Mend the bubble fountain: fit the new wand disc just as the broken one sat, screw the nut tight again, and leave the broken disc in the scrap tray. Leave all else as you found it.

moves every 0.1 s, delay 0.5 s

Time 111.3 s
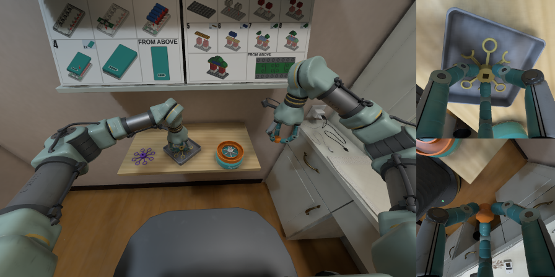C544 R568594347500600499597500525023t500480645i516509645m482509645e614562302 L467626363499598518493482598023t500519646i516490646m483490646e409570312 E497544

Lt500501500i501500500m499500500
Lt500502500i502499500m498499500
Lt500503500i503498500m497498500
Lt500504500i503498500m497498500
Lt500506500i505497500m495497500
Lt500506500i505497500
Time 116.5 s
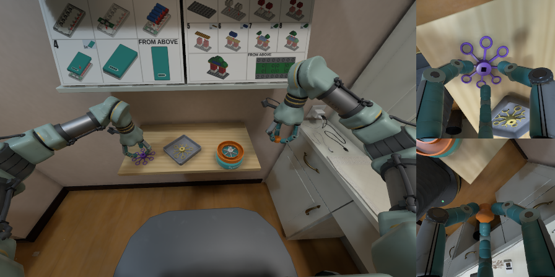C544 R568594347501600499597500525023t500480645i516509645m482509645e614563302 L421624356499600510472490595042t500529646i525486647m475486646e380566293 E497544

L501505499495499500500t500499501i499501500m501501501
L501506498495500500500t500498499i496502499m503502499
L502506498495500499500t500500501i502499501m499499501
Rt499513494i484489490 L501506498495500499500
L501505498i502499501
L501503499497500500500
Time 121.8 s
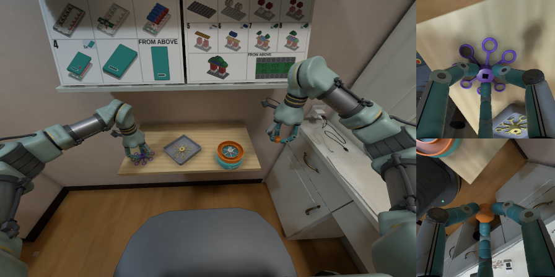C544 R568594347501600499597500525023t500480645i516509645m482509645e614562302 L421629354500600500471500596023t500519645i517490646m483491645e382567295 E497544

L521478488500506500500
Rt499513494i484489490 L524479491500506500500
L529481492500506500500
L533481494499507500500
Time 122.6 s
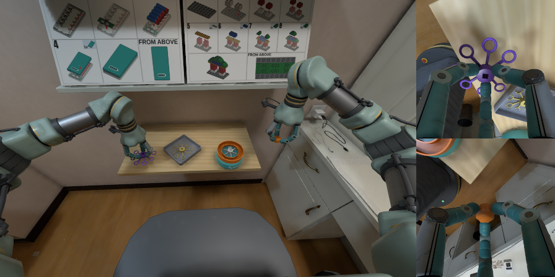C544 R568594347501600499597500525023t500480645i516509645m482509645e614563302 L429616346499600502478498598023t500519645i517490646m483491645e380561294 E497544

L547484500499509500500
L549485501499508500500
L550488502499508500500
Rt499513494i483491490 L550490502500508499500
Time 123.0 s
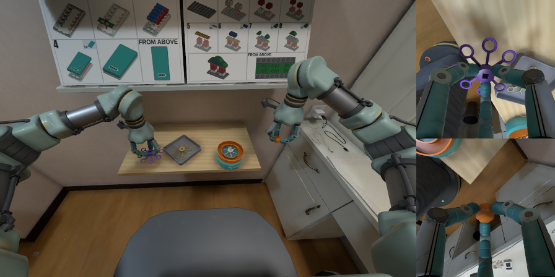C544 R568594347501600499597500525023t500480645i517509645m482509645e614563302 L440611345499600502485498599023t500519645i517490646m483491645e385558299 E497544

L549493502500508499500
L547494501500508499500
L546495501500508500500
L545496501500508500500
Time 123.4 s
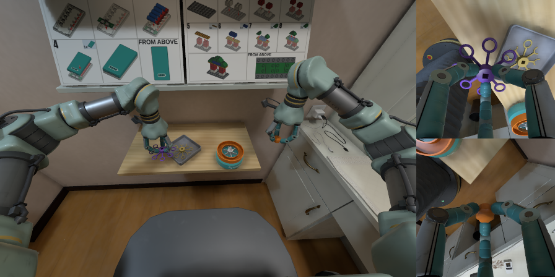C544 R568594347501600499597500525023t500480645i517509645m482509645e614563302 L454606345499600501494499600023t500519645i517490646m483491645e395555307 E497544

L545497501501508500500
L545498502501508500500e543502513
L545498503501508500500
L544499504500508499500
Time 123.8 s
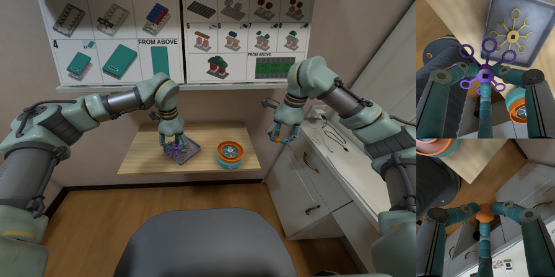C544 R568594347501600499597500525023t500480645i516509645m482509645e614562302 L469604346500600500503500600023t500519645i517490646m483491645e407553313 E497544

L543497504500507499500
L541496504500507499500
L539497503501506500500
L538498503501506500500
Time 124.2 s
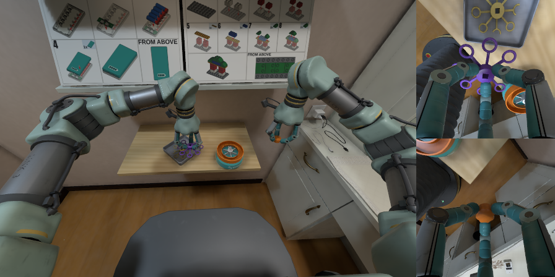C544 R568594347500600499597500525023t500480645i516509645m482509645e614562302 L483603347499600500511500599023t500519645i517490646m483491645e419552317 E497544

L536499503501505500500
L535500502500505500500
L533499502500505500500
L531500502
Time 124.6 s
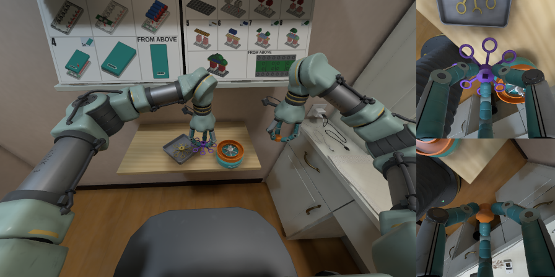C544 R569592349500600499597500526023t500480645i516509645m482509645e615560304 L497601350500600500519500598023t500519645i517490646m483491645e433549321 E497544

L529501502501503499500
L527503502501503499500
L525504502
L522505501500503500500
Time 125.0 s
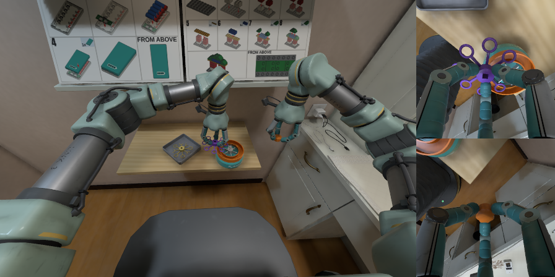C544 R569592349500600499597500526023t500480645i516509645m482509645e615560304 L509601351499600500524500597023t500519645i517490646m483491645e445548322 E497544

L515504500
L508502499
L503500499
hold
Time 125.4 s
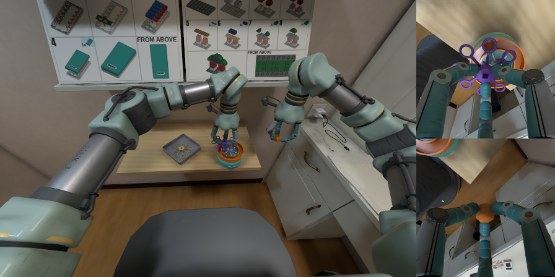C544 R568592349500600499597500526023t500480645i516509645m482509645e614560304 L520601352500600500528500596023t500519645i517490646m483491645e457548322 E497544

hold
hold
hold
hold
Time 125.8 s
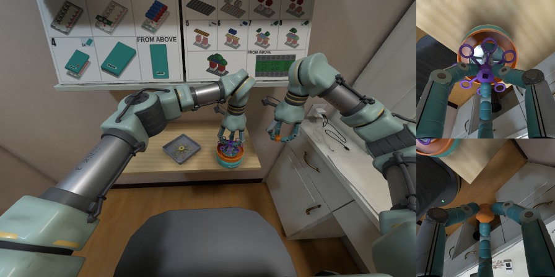C544 R568592349500600499597500526023t500480645i516509645m482509645e614560305 L524603353499600500530500595023t500519645i517490646m483491645e461548321 E497544

L498498498
hold
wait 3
L498499499
L499500499
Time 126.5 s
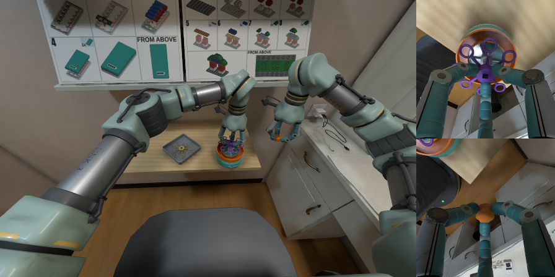C544 R568592349500600499597500526023t500480645i516509645m482509645e614560305 L525603353500600500531500595023t500519645i517490646m483491645e461548321 E497544

L499501500
L500502500
Rt499513494i484490491 L500502500
L500502500
L499502499
L499502499
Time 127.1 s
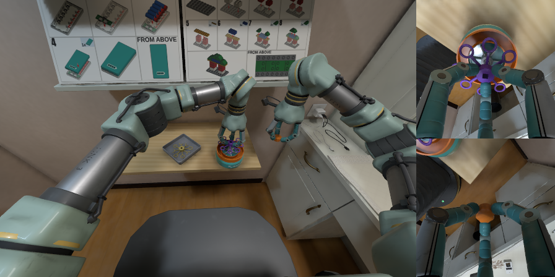C544 R568592349500600499597500526023t500480645i516509645m482509645e614560305 L524603353500600500531500595023t500519645i517490646m483491645e461548321 E497544

L499502499
hold
L499501499
L499502498
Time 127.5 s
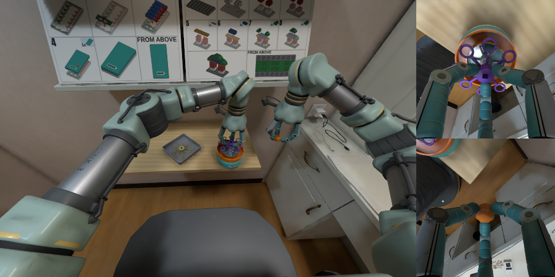C544 R568592349500600499597500526023t500480645i516509645m482509645e614560304 L525604353500600500531500595023t500519645i517490646m483491645e462548321 E497544

hold
hold
hold
hold
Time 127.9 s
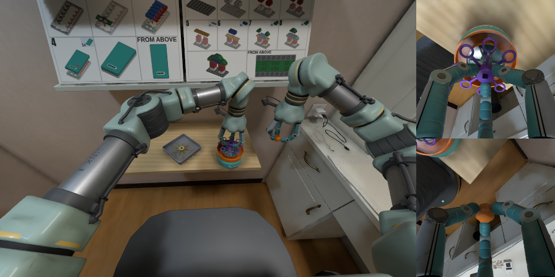C544 R568592349500600499597500526023t500480645i516509645m482509645e614560305 L525605353500600500531500595023t500519645i517490646m483491645e462549321 E497544

hold
L498499499
L498500499t500492497i487508493m511507495
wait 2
L499500499
hold
L499500499
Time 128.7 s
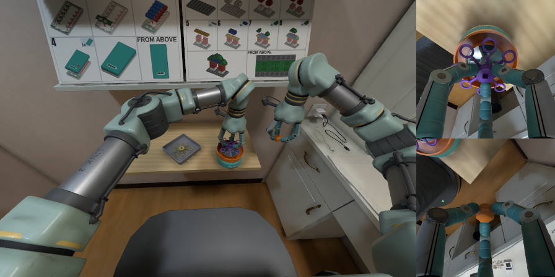C544 R568592349500600499597500526023t500480645i516509645m482509645e614560305 L525606353500600500531500595023t500519645i517490646m483491645e461550321 E497544

L499500499
L499500499
L499500499
L499501499
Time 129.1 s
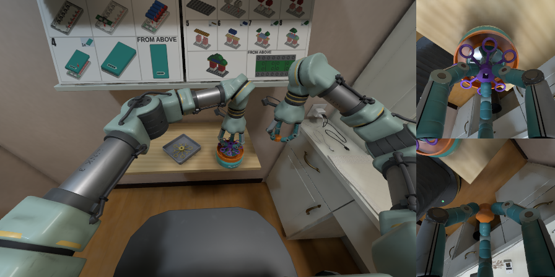C544 R568592349500600499597500526023t500480645i516509645m482509645e614560305 L525606353500600500531500595023t500519646i517491646m483491646e461550321 E497544

L499502499
L499499499
hold
hold
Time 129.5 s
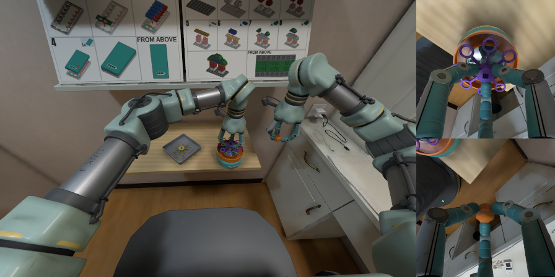C544 R568592349500600499597500526023t500480645i516509645m482509645e614560305 L525607353500600500531500595023t500519646i517491646m483491645e461550321 E497544

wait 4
L499499498
hold
hold
L499500498
hold
hold
hold
L500499498
L500500498
hold
hold
hold
L499499498
Rt499513494i484491491m519490489
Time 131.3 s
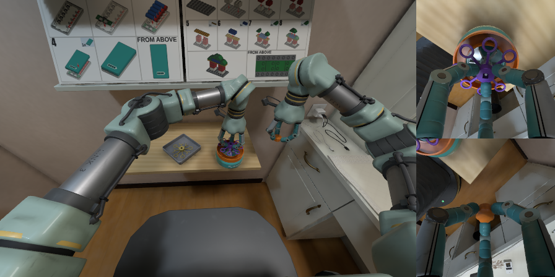C544 R568592349500600499597500526023t500480645i516509645m482509645e614560305 L525607353500600500531500595023t500519646i517491646m483491645e462550321 E497544

L499500498
L499501499
hold
L498501499
hold
L499501498
hold
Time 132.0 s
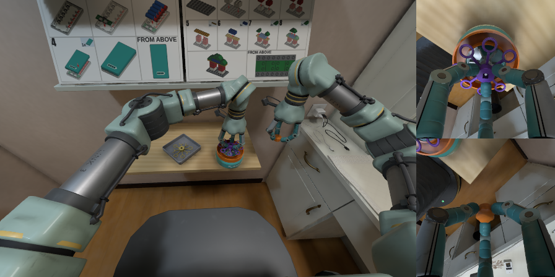C544 R568592349500600499597500526023t500480645i516509645m482509645e614560305 L525607353500600500531500595023t500519646i517491646m483491646e462551321 E497544

hold
L499499499
hold
hold
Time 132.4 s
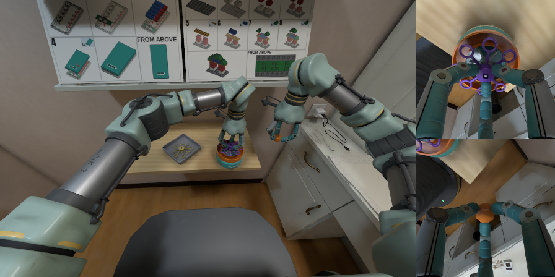C544 R568592349500600499597500526023t500480645i516509645m482510645e614560304 L525608353500600500531500595023t500519646i517491646m483491646e462551321 E497544

hold
Li488508494m511505495
L499500499
hold
L499502499
hold
L499502498
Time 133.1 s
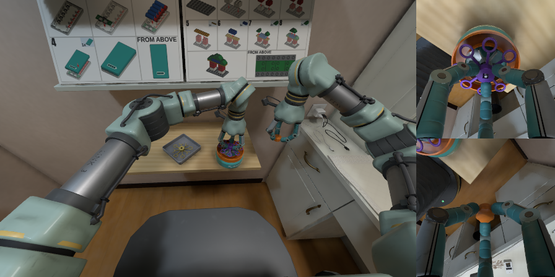C544 R568592349500600499597500526023t500480645i516509645m482510645e614560305 L525608353500600500531500595023t500519646i517491646m483491646e462551321 E497544

L498501498
L498501498
hold
L498500499
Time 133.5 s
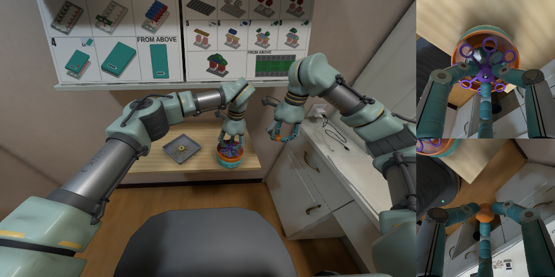C544 R568592349500600499597500526023t500480645i516509645m482510645e614560305 L525609353500600500531500595023t500519646i517491646m483491646e462552321 E497544

L498501499
hold
hold
L499499499
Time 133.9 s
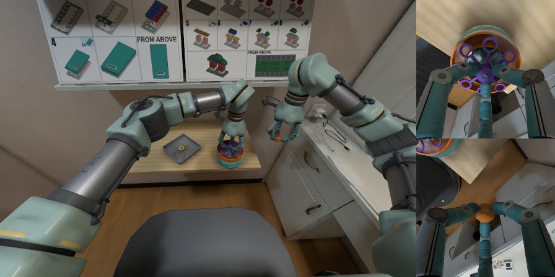C544 R568592349500600499597500526023t500480645i516509645m482510645e614560305 L525610353500600500531500595023t500519646i517491646m483491646e462552321 E497544

hold
hold
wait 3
L498499499t500494498i492505496m507504497
Lt500499499i498501499m502501499
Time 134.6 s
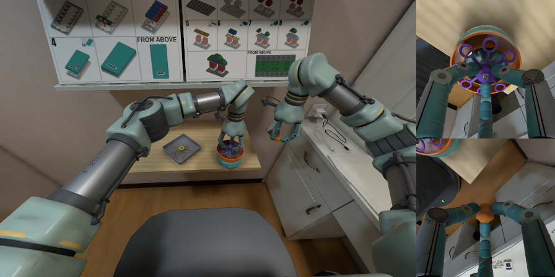C544 R568592349500600499597500526023t500480645i516509645m482510645e614560305 L525610353500600500531500595023t500519646i517491646m483491646e461553321 E497544

Lt500501500i501499500m499499500
Lt500503500i502499500m498499500
Lt500504500i503498500m497498500
Lt500506500i505497500m495497500
Lt500508501i506497501m494496501
Lt500508501i505497500m493495501
Lt500506501i503498500m494495501
Lt500505501m495496501
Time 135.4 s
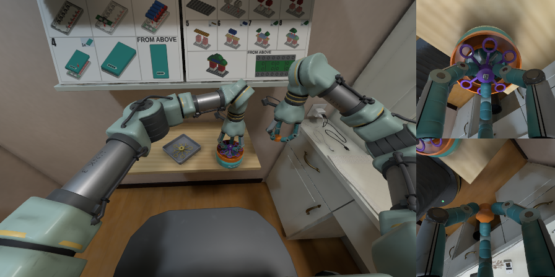C544 R568592349500600499597500526023t500480645i516509645m482510645e614560305 L525610353500600500531500595026t500521646i518490646m481490646e461553321 E497544

L499499498m496497501
Lt500500499i498501500m500500501
Rt499513494m518489490 Lt500494498i493503498m506504498
Lt500489497i488506496m512507496
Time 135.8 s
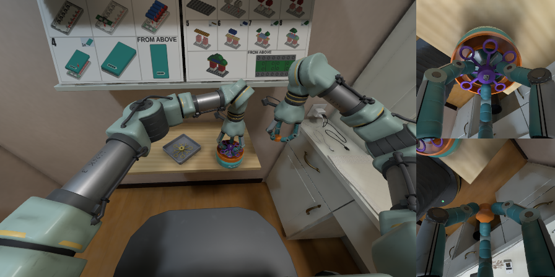C544 R568592349500600499597500526023t500480645i516509645m482510645e614560305 L525610353500600500531500595039t500528646i524487646m477487646e461552321 E497544

Lt500489497i488507495m514508494
Lt500502502i505497502m497498502
Li510495503
Lt500508503i511494504m491495504
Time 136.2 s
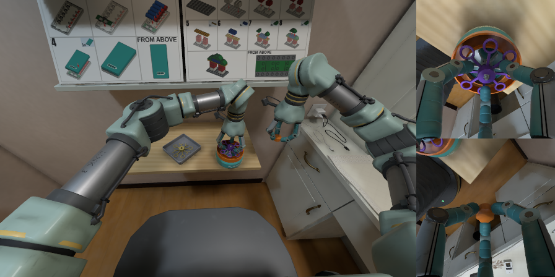C544 R568592349500600499597500526023t500480645i516509645m482510645e614560305 L525610353500600500531500595046t500532647i525486646m473484646e461552321 E497544

L499495499t500505501i506497501
L499485499i502499500m495497501
L499476498t500504500i501499500m495497500
L498470497t500501500m499499500
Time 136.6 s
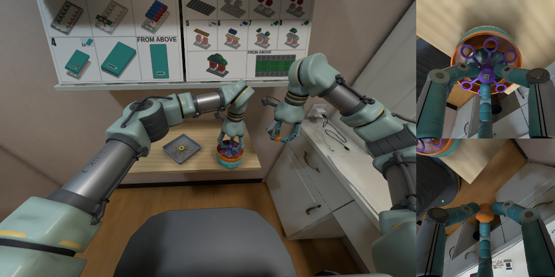C544 R568592349500600499597500526023t500480645i516509645m482509645e614560305 L525610353500600500531500595026t500523644i517490644m482490644e461553321 E497544

L494470495t500503500i503498500m498499499
L484473492
L471476489t500504500i504497500m497498500
L457479484i503498500
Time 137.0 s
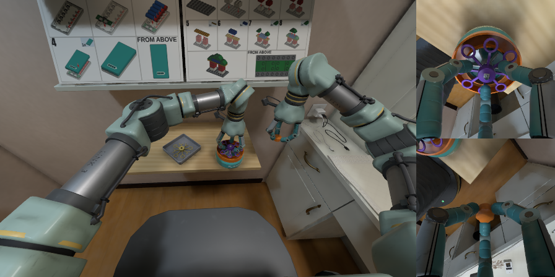C544 R568592349500600499597500526023t500480645i516509645m482509645e614560305 L525609353500600500531500595045t500530647i526485647m474485647e461552321 E497544

L446482481t500505500i505497500m495497500
L441485478
L439489477t500505500i505497500m495497500
L439492477t500504500i504498500m496498500e439502493
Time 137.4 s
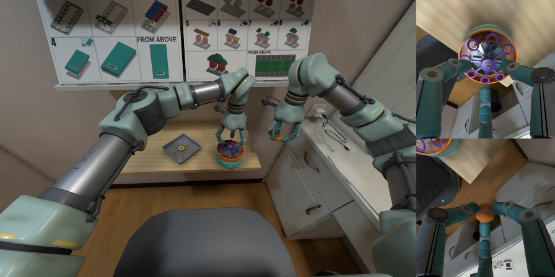C544 R568592349500600499597500526023t500480645i516509645m482509645e614560305 L523600352500600501531500595050t500533647i528484647m471483647e460546321 E497544

R498499499 L439494477t500506500i505497500m495498500
R493499499 L439495476i504498500m496498500
R487498500 L439495475t500505500i505497500m495497500
R480499500 L438496475t500504500i504498500
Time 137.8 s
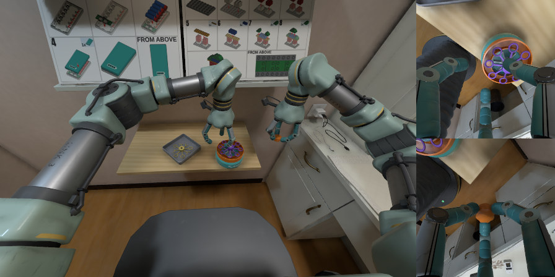C544 R568592349500600499597500526023t500480645i516509645m482509645e614560305 L509595348500600501531499595060t500538647i533481647m467481647e443542322 E497544

R477500501 L438497474t500506500i505497500m495497500
R473500501 L439498475i504498500
R471500501 L440498475t500506500i505497500m495497500
R469500501 L442497476
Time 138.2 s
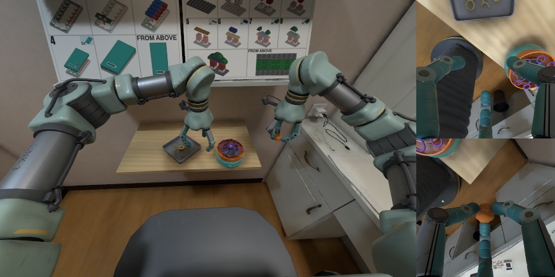C544 R568591349500600499597500526023t500480645i516509645m482509645e614559305 L491592341500600501531499595071t500544647i537478647m462479647e424542319 E497544

R467500501 L445497476t500504500i504498500m496497500
R466500502 L449498478m497498500
R464500502 L453499479t500503500i504498500m496498500
R464502502 L457499481
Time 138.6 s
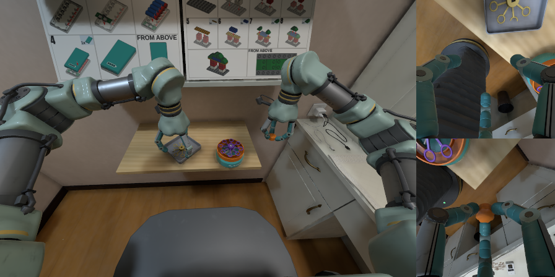C544 R562591350501600499597500526023t500480645i516509645m482509645e611559308 L472591334500600501531499595083t500550647i542475647m458476647e406541312 E497544

R463503502 L461499483t500503500i503498500m497499500
R464503503 L465499484m498499500
R463503503 L471499487
R462504503 L481499491
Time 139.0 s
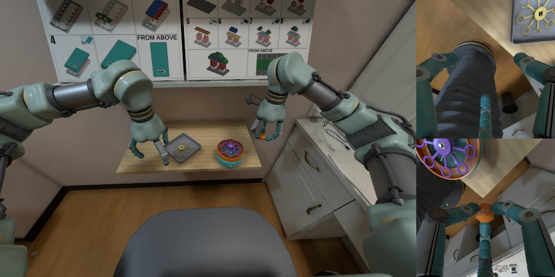C544 R553591350501600499597500526023t500480645i516509645m482509645e605558312 L455590327500600501531499595092t500554647i546473647m453473647e390541302 E497544

R462506502 L490498495
R466508503e467511511
R473510502 Le500503502
R482510502
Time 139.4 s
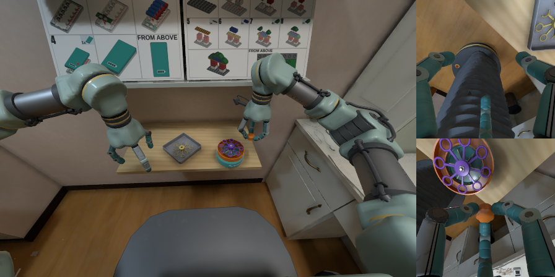C544 R542592351501600499597500526023t500480645i516509645m482509645e597559317 L443591322500600501531500595099t500557647i550471647m450472647e379542293 E497544

R489513500
R495514499
R498514498
hold
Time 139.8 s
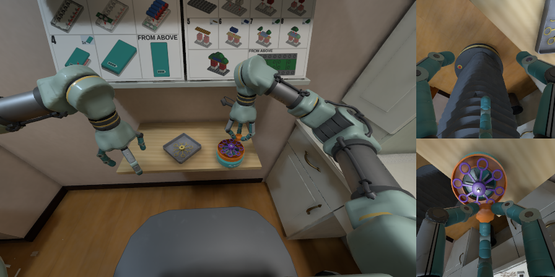C544 R530594353501600499597499526023t500480645i516509645m482509645e588560322 L438591320500600500531500595100t500558647i550471647m450471647e376542288 E497544

L501499499
hold
hold
hold
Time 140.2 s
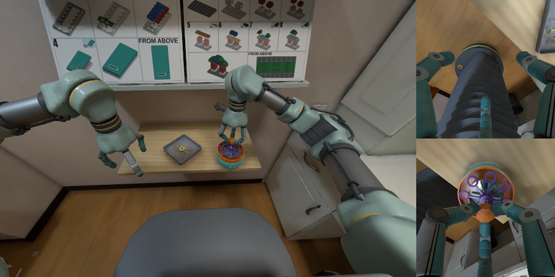C544 R524601351501600499597500525023t500480645i516509645m482509645e582567320 L437593318500600500531500595100t500558647i550471647m450471647e375545288 E497544

hold
Rt499513494m518490490
R503499499t499513494 L502498499
Rt499513494
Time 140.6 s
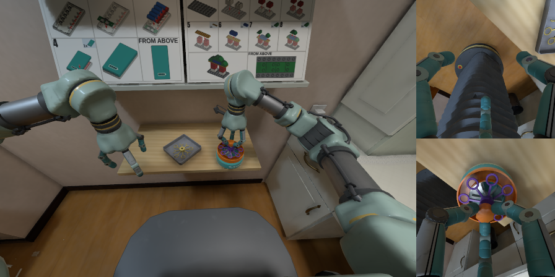C544 R524604351501600499597500525023t500480645i516509645m482509645e582569320 L437594318500600500531500595100t500558647i550471647m450471647e375545288 E497544

Rt499513494
Rt499513494
Rt499513494 L501499499
Rt499513494
Rt499513494
Rt499513494
R501500499t499513494
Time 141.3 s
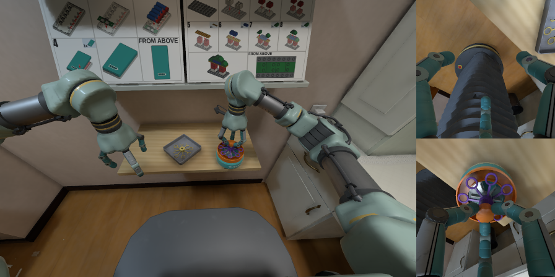C544 R525604351501600499597500525023t500480645i516509645m482509645e582569320 L437593318500600500531500595100t500558647i550471647m450471647e375545288 E497544

R501501499t499513494
R501502499t499513494
R500502499t499513494
Rt499513494
R501501498t499513494
R501501499t499513494
R501501499t499513494
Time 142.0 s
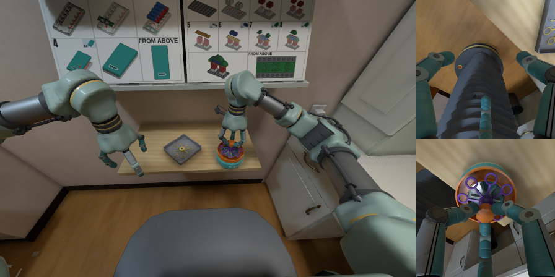C544 R525605351501600499597500525023t500480645i516509645m482509645e582569320 L437594318500600500531500595100t500558647i550471647m450471647e375545288 E497544

R501501499t499513494
R500501499t499513494
Rt499513494
R500501498t499513494
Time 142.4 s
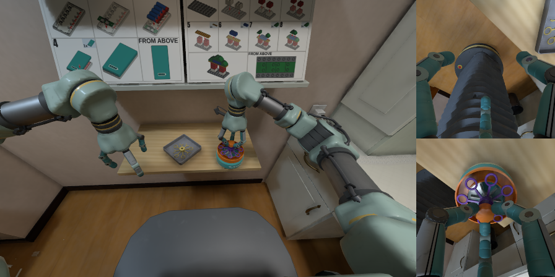C544 R525605351501600499597500525023t500480645i516509645m482509645e582570320 L437594318500600500531500595100t500558647i550471647m450471647e375545288 E497544

Rt499513494
R500498499t499513494
hold
hold
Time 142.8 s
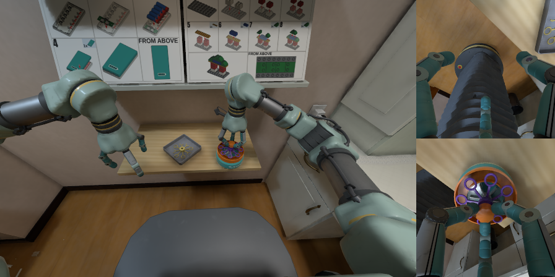C544 R525606351501600499597500525023t500480645i516509645m482509645e582571319 L437594318500600500531500595100t500558647i550471647m450471647e375545288 E497544

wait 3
R500499498
hold
R500501498500501500500
R500501498500508500500
R501502498500516500500
R501502499500529499500
R500502499500540499500
R500501499500550499500
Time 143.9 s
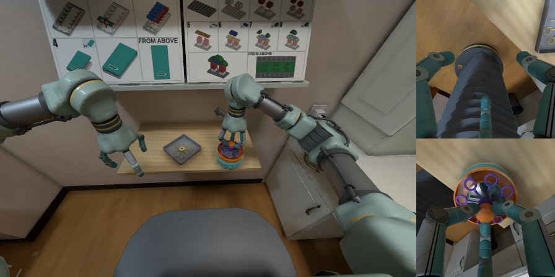C544 R525606351501600499597500525023t500481645i516509645m482510645e582571319 L437594318500600500531500595100t500558647i550471647m450471647e375545288 E497544

R500501499500557500500
R501500498500561500500
R501500499501563500500
R500501498501563499500
